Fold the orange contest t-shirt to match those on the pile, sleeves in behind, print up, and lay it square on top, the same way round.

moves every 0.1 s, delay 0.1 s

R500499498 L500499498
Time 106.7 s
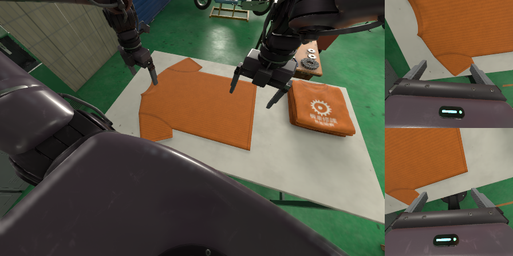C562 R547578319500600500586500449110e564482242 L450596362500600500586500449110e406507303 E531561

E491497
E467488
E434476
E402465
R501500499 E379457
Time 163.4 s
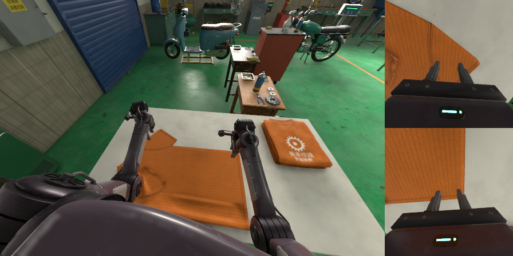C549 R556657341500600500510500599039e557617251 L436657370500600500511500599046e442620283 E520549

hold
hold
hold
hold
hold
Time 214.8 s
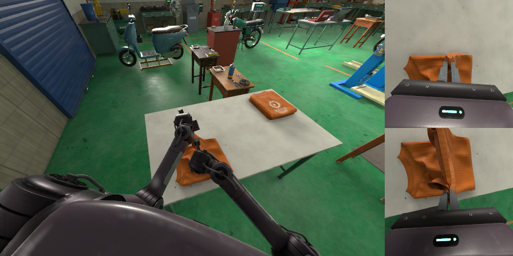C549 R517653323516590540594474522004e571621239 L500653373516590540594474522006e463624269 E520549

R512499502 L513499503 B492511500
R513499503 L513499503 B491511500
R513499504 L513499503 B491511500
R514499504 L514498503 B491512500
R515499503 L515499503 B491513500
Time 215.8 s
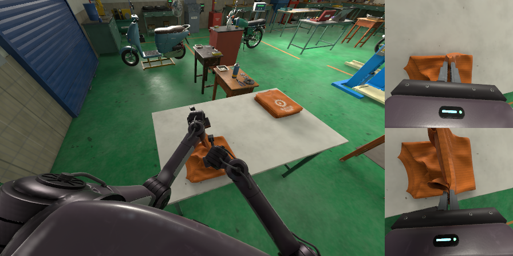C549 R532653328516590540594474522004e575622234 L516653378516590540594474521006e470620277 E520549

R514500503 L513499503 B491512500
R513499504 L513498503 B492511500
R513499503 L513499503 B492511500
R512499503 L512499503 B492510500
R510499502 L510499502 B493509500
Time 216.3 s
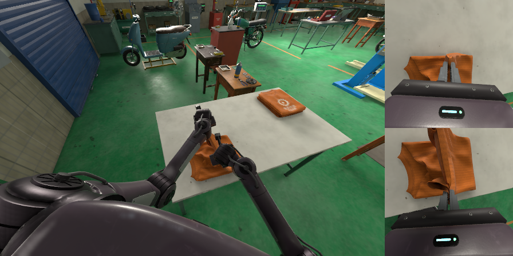C549 R540654330516590540594474522004e575622232 L523654381516590540594474522006e473617281 E520549

R509499501 L509498501 B494508501
R509499501 L508498501 B494507500
R507500502 L507499501 B495506500
R505500501 L506499501 B496505500
R504499500 L503499500 B498504500
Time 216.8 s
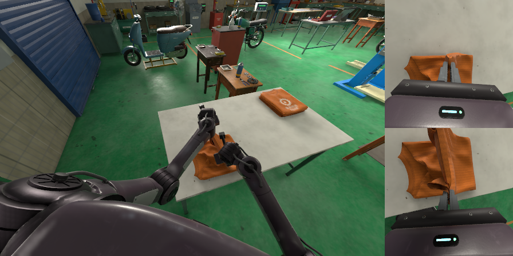C549 R544654332516590540594474522004e575622231 L528653382516590540594474521006e476615283 E520549

L501499500 B499502500
hold
hold
R501499499
R500499499
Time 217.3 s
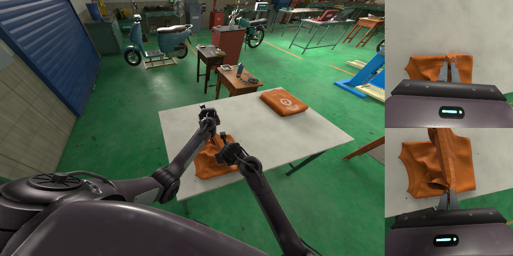C549 R545654332516590540594474522004e574622231 L528653382516590540594474521006e476614283 E520549

hold
hold
hold
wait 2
Le497500503
hold
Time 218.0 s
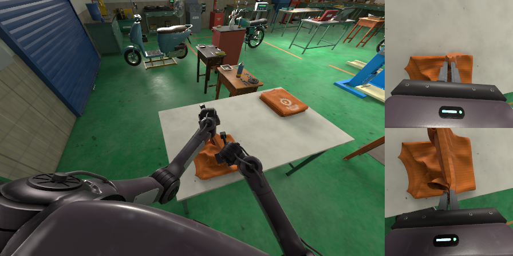C549 R545654332516590540594474522004e574622231 L528653382516590540594474521006e476615283 E520549

R498501499 L498501498e495501503
R496504498500500499500 L497503497500500499500e496501500
R494507497499500498500 L494507497499500498500e499502497
R493509496499501498500 L492509497499501498500e501502495
R491512496498501498500 L490512496498501498500
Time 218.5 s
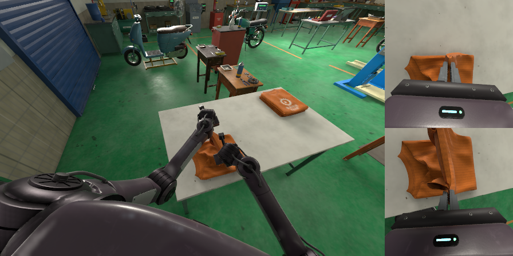C549 R544655331517590540594473522004e576622232 L527655382517590539594473522006e473616282 E520549

R490514495498500498500 L489514495498501498500
R488516495498500498500 L488516495498500497500e498504493
R487517495498501497500 L488517495498500497500e495505493
R486519495498501497500 L486518495498501497500e495504494
R486520495498501497500 L486520494498501497500e496503494
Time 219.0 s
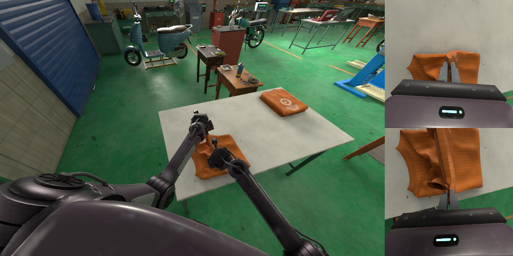C549 R538664329521591536593470522004e577620236 L521664380521591536593470522006e472619278 E520549

R485521494497501497500 L486521494498501496500e496503495
R485521494497501497500 L486522494497501496500e497502496
R486521494498500496500 L485521494497501496500e499501498
R487521495498500496500 L486521494498500496500e498501499
R487520495497500497500 L487521494498500497500e497501501
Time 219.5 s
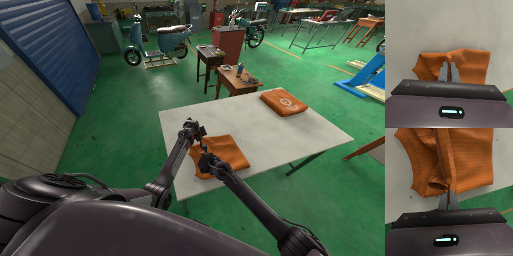C549 R531676327528591531591465522004e575618243 L514676377528591531591465522006e470621274 E520549

R487519495497501497500 L488519495498501497500e499500503
R488518495498500497500 L488518495497501497500e500500503
R490517495498500497500 L489517496498500497500
R491516495498500498500 L491516496498500497500
R492514496499500498500 L493513496498500498500
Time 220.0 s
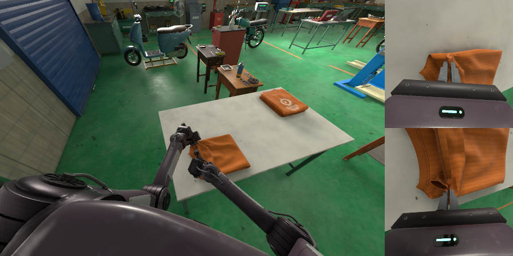C549 R524687324534590526589460523004e568617248 L507687375533590527589460523006e469621273 E520549

R493512497499500498500 L493510497499500498500
R494509497499500499500 L494509497
R496505497499500499500 L496506497499500499500
R499502498
L500499499
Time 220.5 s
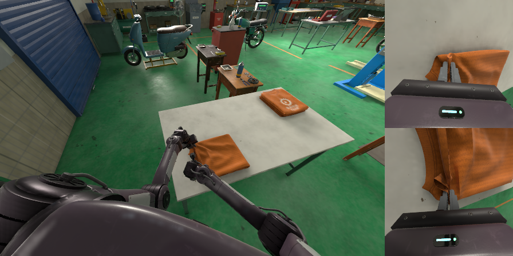C549 R520693323537590524587458524004e563617250 L504693373537590524588458524006e469621274 E520549

hold
hold
R500498499500500500516 L500498499500500500514
R499498498 L499497499
R495498497500500502500 L495497498500500502500
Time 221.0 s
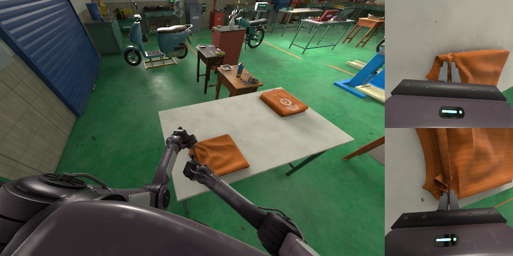C549 R520693323537590524587458524004e563617250 L503693374537590524587458524006e469621274 E520549

R491499496499500503517 L491499495499500503509
R487499495499500504500 L487499494499500504500
R485498494499500505500 L485498494499499505500
R486497494498499506500 L486497494498499506500
R490496495498499507507 L490496495497499507506
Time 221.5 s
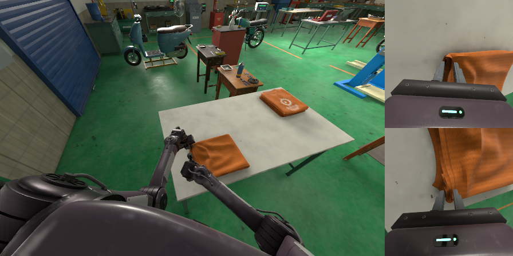C549 R514692321530593522590465525021e561618249 L497692372530593522590465526022e467622272 E520549

R494494496497499510500 L494493497497499510500
R497490498496498512505 L497490498496499512506
R499488498496498513500 L499487498496498513500
R500487499496498513508 L499486498496498513508
R501489499496499511500 L500488499496499512500
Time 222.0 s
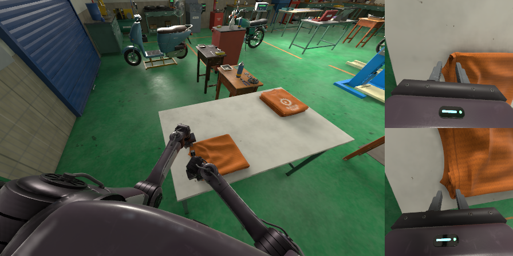C549 R511688320510598516594486530039e559621241 L495688371510598516594486530040e462622275 E520549

R502492500495499510507 L502492499495499510506
R505494501495499509500 L505495500495499509500
R506496500496499507500 L506496501496499508500
R504498499498499504500e495498503 L504496501
R502499499e501497507 L502497499499500501500
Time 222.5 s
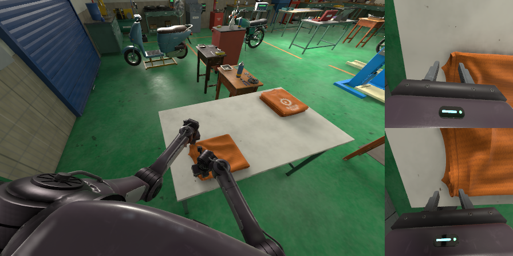C549 R513684321493599508595504532048e552623235 L496685371493599508595505532048e461618285 E520549

R501499499500500500504e503498508 L501499498500500500505
R503499500499500501500e500498507 L503499499499500502500
R505499500498500503500e497498506 L504498500498500503500
R503499500 L503498500499500502500
L502499499
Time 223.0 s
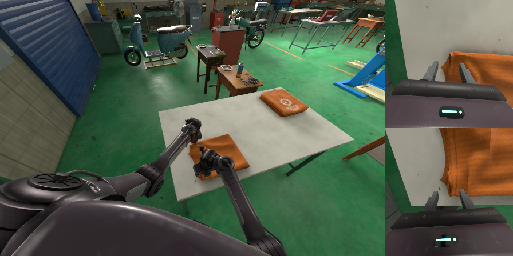C549 R515685321490599506594508532052e552623238 L498684372490599506594508532053e462616288 E520549

hold
hold
hold
R501499499500500501500
R501499499500500500500
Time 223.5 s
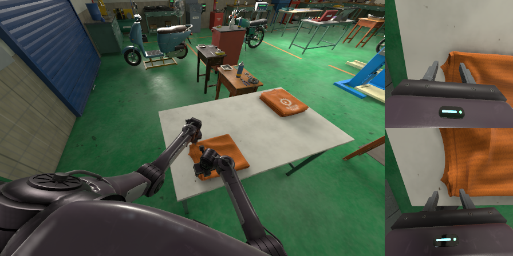C549 R514684321490599506594508532052e552623238 L498684372489599506594508532053e463616288 E520549

R501500499500500498500 L500500499500500498500
R501501499501500496500 L501501499500500496500
R500503498501501495500 L501502499501500495500
R500504499501501493500 L501503499501500494497
R501507499501500492500 L502506499501501492500
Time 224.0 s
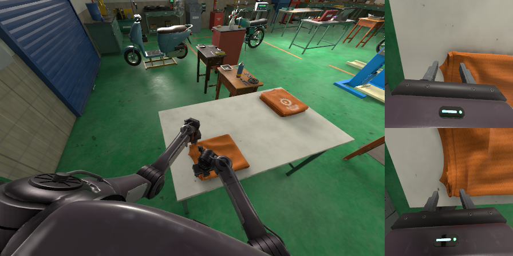C549 R514685321496600507595502532052e553622239 L498685372496600506595502532053e463617287 E520549

R502509499501500492500 L502509499501501492500
R502510499501501492500 L502511500501500492500
R502512499501501492500 L502512500501500492500
R502513498500500493500 L502512498501501493500
R502513499500500496500 L501513498501500495500
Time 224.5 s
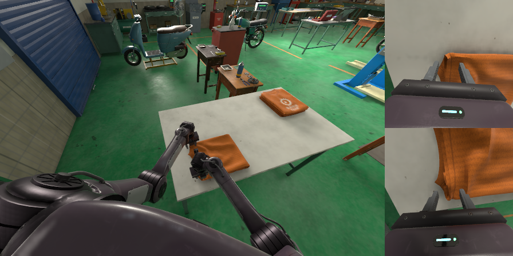C549 R515692321511599508594487531052e557620244 L499691372511599508594487531050e465618283 E520549

R501514499 L501514498
R501514499501500500500 L501513499
R500511499 L500511499
R501507499 L500507499
R500503498500500500500 L500503498
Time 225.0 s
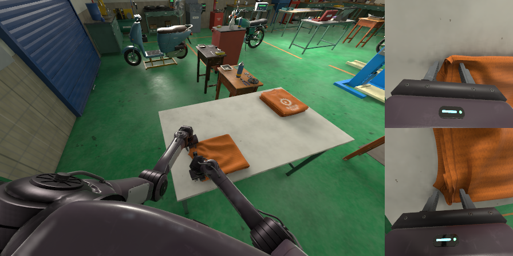C549 R515698321514599509594484531052e557619247 L499698372514599508594484531050e466617284 E520549

hold
hold
hold
R502503499500500500494 L501503499500500500494
R503503499500500500488 L502502499500500500488
R504503500500500498500 L503502500500500498500
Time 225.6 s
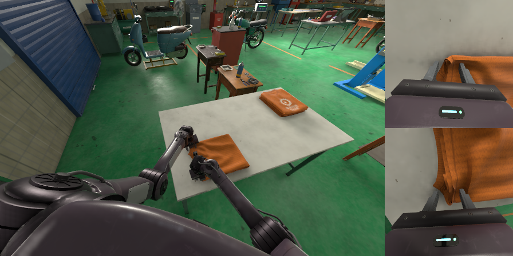C549 R516698322514599509594484531052e557619248 L500698373513599509594485531050e466617286 E520549

R506503500501500496482 L505502500501500496483
R507503500501501496500 L506502501502501496500
R508503501501501496490 L506503501502501496477
R506502501501500496492 L507503501502500495500
R506502501502500496490 L509504501502500495475
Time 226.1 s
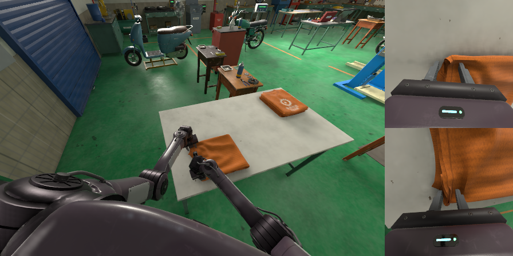C549 R518699323519598510593479530027e558618250 L501698374518598510593480530040e467617286 E520549

R505502500502500496500 L507503500502500495500
R504503499501500496495 L504502499502501495494
R504503498501500497500 L502502498501501496500
R505503498501500497491 L503502499501500497491
R506503499500500498491 L504502499501500498491
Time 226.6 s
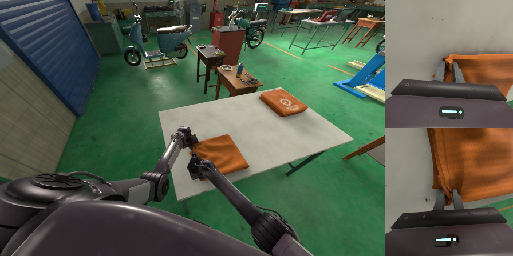C549 R519698323526596513591472529013e559617251 L503698374526596512591472529013e468618284 E520549

R505503499500500499494 L504503499500500499494
R505503499500500499494 L503503499500500499495
L502502498
R503504498499500499500
hold
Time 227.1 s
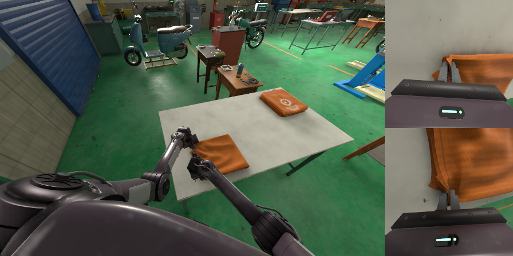C549 R520698324528595514591470529007e559617252 L504698375528595513591469529007e468617284 E520549

L501502498500500500500
hold
hold
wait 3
R503500498500500500500 L501499498
R504496498501500501500 L502495498501500501500
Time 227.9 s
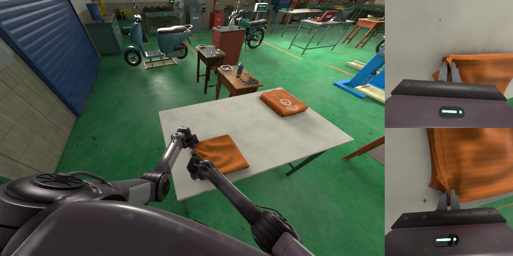C549 R520698324528595513590469529007e559617252 L504698375528595513591469529007e468618284 E520549

R504492499502500502500 L502490498502500502500
R504487498502500502490 L502485498502500502500
R503484498502500502500 L502482499502500502500
R502483499503500502500 L501482499502500502500
R502483499 L502484499503500502500
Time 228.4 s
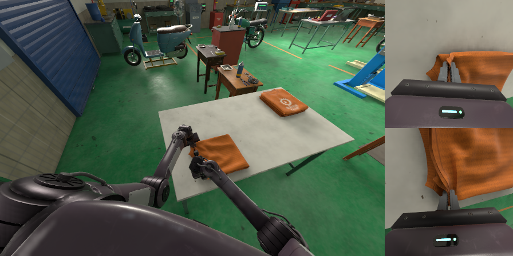C549 R521692323525595517592471528005e562618248 L504692374525595516592471528007e468619279 E520549

R503485500502500501500 L502485500503500502500
R502488500502500502500 L501488499
R502491499 L501490499501500501500
R501494499501500500500
hold
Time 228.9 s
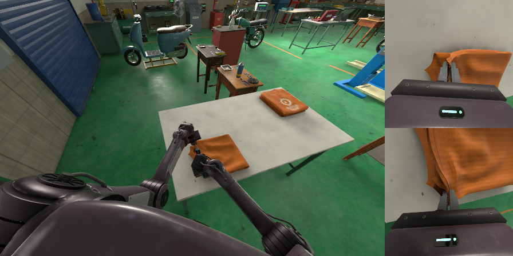C549 R522685324523595520592473527005e565620244 L505685374523595520592472527007e467620277 E520549

hold
hold
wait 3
R499503498 L499502498
R497506498501500498500 L497506498501500498500
R496509498501501497500 L495509498501500497500
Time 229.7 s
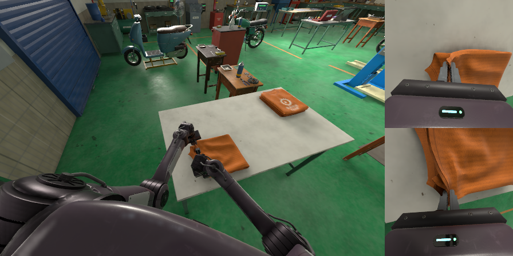C549 R522686323523595520592472527005e565620244 L505686374523595520592472527007e467620277 E520549

R495512497501501496500 L495511497501500496500
R495513497502500496500 L495513496502501496500
R495512497502500496500 L495513496502501496500
R496510497501501497500 L496510497501500497500
R497507498501500498517 L497506498501500497515
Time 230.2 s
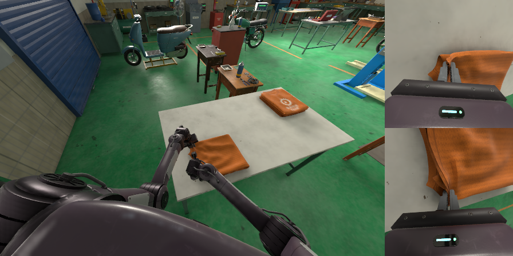C549 R519692322530593522590465526005e564618249 L502692373530593522590465525007e467621274 E520549

hold
R499499498 L499499498500500500500
R496498497 L496498497500500501500
R492499496499500501500 L492498496500500502500
R489498495499500503500 L489498495499500503500
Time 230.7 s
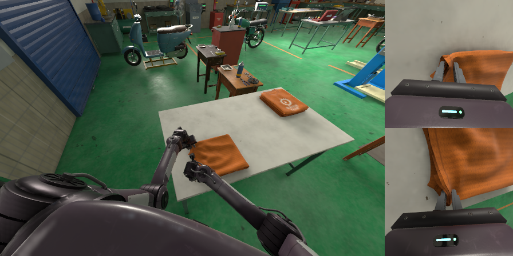C549 R518694322532592523589463525021e562617250 L501694373532592523589463525022e467621273 E520549

R487497494499500504500 L487497495499499503500
R488497495499500504500 L488496495499499504500
R490496496499499504500 L491495495499500505497
R494493497498499505500 L494493497498500506497
R499490498498499507495 L497491499498499506500
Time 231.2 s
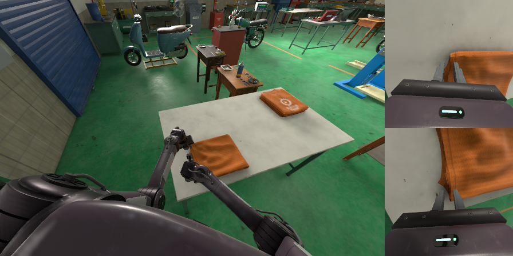C549 R511693320525594521591469526022e560618248 L495693371525594521592470526022e465623271 E520549

R502487499498499508500 L502487500498499507500
R504486499498499508492 L504485499497499508500
R505487500497499507500 L505486500497499508495
R507492501497499506500 L506491501497499506491
R509496502497500504496 L509495502497499504500
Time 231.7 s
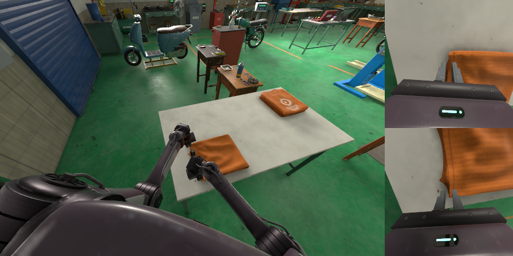C549 R512686320512598516594484529014e560621242 L495687371512598517594484529014e462622275 E520549

R512498503498500502494 L512497502497500503500
R515498504498500502500 L515498503498500502500
R516498504498500502494 L516498504498500502491
R516499503498500501500 L516498503498500502500
R515500503498500501500 L515498503498500501500
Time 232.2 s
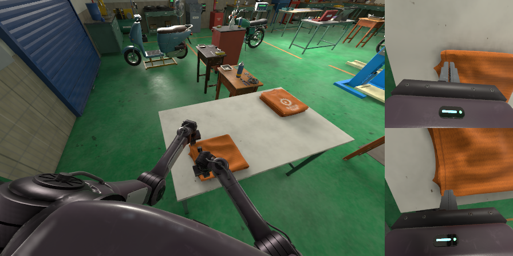C549 R519685322506599512595491530000e559622239 L502685373506599511595491530000e464618283 E520549

R513500503498500501500 L513499503
R509499502 L510499502499500501500
R505499501 L505499500
R502499499500500500500
hold
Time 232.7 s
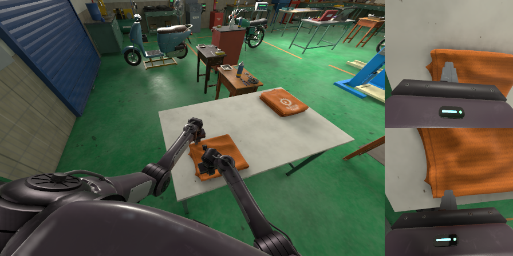C549 R524685324505599509595493531000e558622240 L507685375504600509595493531000e468615288 E520549

hold
hold
hold
R502501500 L502501500
R503503501499500500500 L503503500
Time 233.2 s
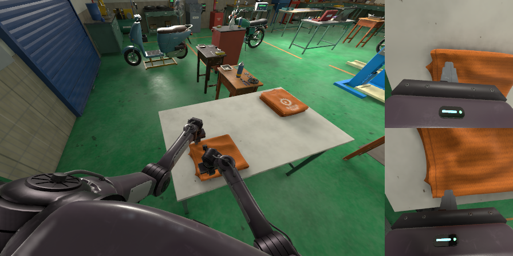C549 R524685324505600509595493531000e558622240 L507685375504600509595493531000e468615288 E520549

R505506501 L504505500499500500500
R505507501499500501500 L505507500498500500500
R505509501 L505509500498500500500
R504511501498500500500e503495512 L504511499
R503512500 L503511499499500500500
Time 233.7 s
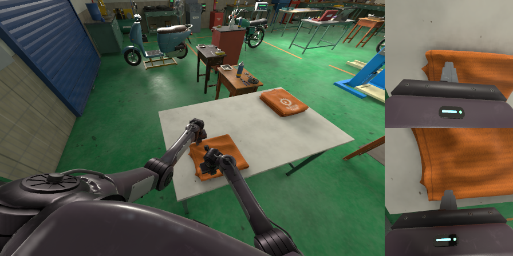C549 R527690325504600507595494531000e559621241 L510690376504600506595494531000e471612292 E520549

R501512500 L501511499
R501512499 L500511499
R501511499 L500511498
R501509499 L500508498
R501507499 L500506498
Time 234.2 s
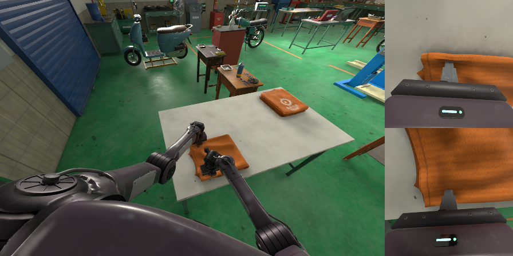C549 R527697326504600505595494531000e560620245 L511697376504600505595494531000e473608296 E520549

hold
R500502498 L499502498
hold
R500502499
hold
B497503500
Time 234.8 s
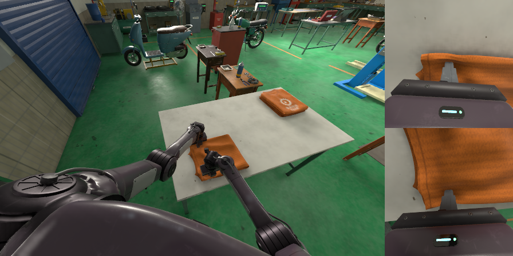C549 R528698326504600506595494531000e561619246 L511698377504600506595494531000e473606298 E520549

B491512500
B482523500
B474533501
L490501495499499500500 B467541501
B464545501
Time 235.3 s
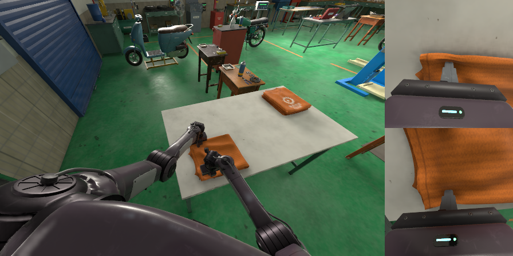C549 R526698326504600506595495531000e558619245 L510698376504600506595494531000e470607297 E520549

B463546500
B464544500
B469539500
B475532501
B483522501
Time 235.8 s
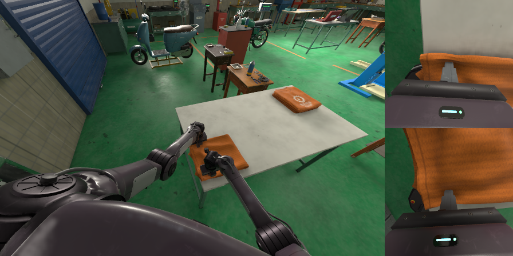C549 R528698327505600506595494531000e562619246 L511698377505600505595494532000e475606299 E520549

L501502498 B491511500
hold
hold
hold
hold
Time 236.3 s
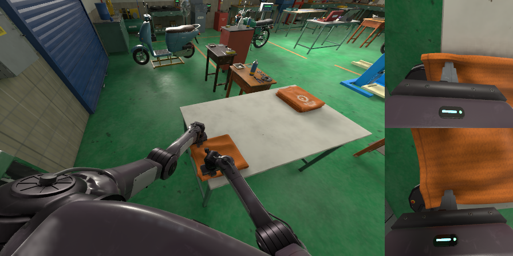C549 R528698327504600506595494531000e561619246 L511698377504600505595495532000e474605299 E520549

hold
hold
hold
hold
R500499499 L500499498500500500500
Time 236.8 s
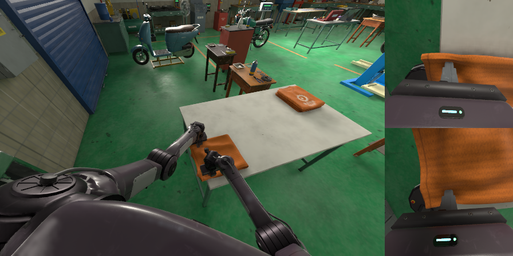C549 R528698326504600506595494531000e561619246 L511698377504600505595494532000e474606298 E520549

hold
R500498499 L499497498
R500495498501500500500 L499493498501500500500
R499491498501500499500 L499490498501500499500
R499489498501500499500 L499488498501500499500
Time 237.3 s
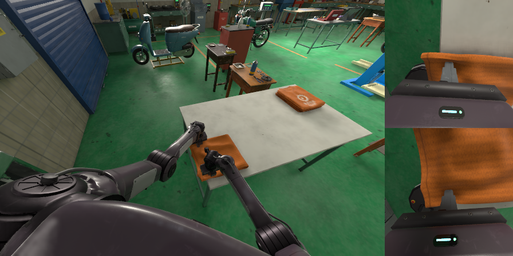C549 R527696326504600506595494531000e561620245 L511696376504600505595494532000e473607297 E520549

R499486499502500499500 L499487498502500499500
R501486499 L499486498502500499500
R500486499501500499500 L499486499502501499500
R500487498502500498510 L499486499502500499510
R501489498503497497507 L499488498502497497507
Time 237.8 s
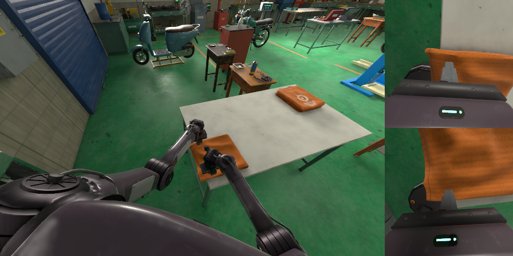C549 R527690326506599508595492531000e561621243 L511690377507599509595491531000e471612291 E520549

R502491498503494496512 L499490498503495496512
R504491498504492495500 L500491496504492495500
R505491498505490494519 L501491494505490494511
R507491497505489494500 L500491491505489494500
R508491496505489494510 L500492489505488494522
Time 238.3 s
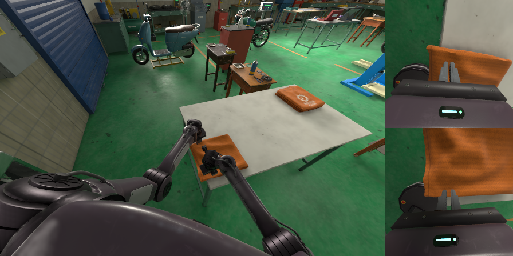C549 R529684325513598517589481541016e566621241 L510684375513598516589481541004e469617283 E520549

R509492496505488493500 L500492487505488493500
R511492495505488493507 L500492484506488493508
R513492494505488493500 L500492481506488494500
R514492493505488493508 L500492479505488494507e494508470
R515493492505488494500 L500493477505489493500e490507470
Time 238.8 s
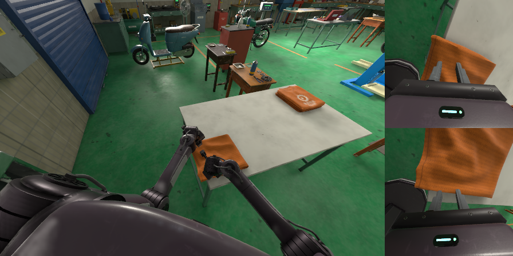C549 R534680323520593530575466557033e578618240 L510680368520593530575466557034e468623267 E520549

R516494491505489494506 L499494475505489493507e486506469
R517494491505489493500 L499494474505489494500
R517495491505489494507 L500495473505489494506
R518496490504489494500 L500496472505489494500
R518496490504490494505 L499496471504490494505e482499472
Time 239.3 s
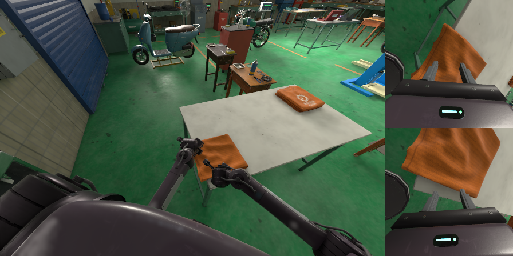C549 R543677319523587543556452567054e596610240 L510677355523587543556452567054e462626248 E520549

R517496491504491495500 L499496472504491494500e479498475
R517497491504491495505 L498497473504491495505
R516497491504492495500 L498498474504491495500
R515498491503492496503 L499498475503493496503
R514499492503493496500 L499499477503494496500
